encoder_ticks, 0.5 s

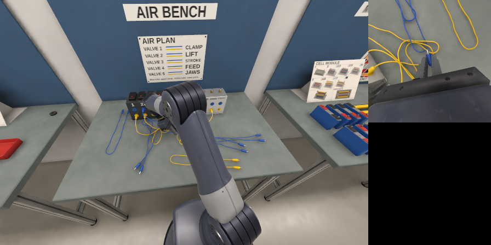R joints -26 50 67 -20 87 142, 510 136 73, -18 -47 -86, -93 35 0, 13. Torso joints 480. Base. Camera 21 145 657, 69 -8 -72, -11 -99 0
1750,2613,2810,1817,3035,3668,13,480,0,0,2048

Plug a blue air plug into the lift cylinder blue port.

1773,2515,2935,1662,2793,3260,0,480,0,0,2048
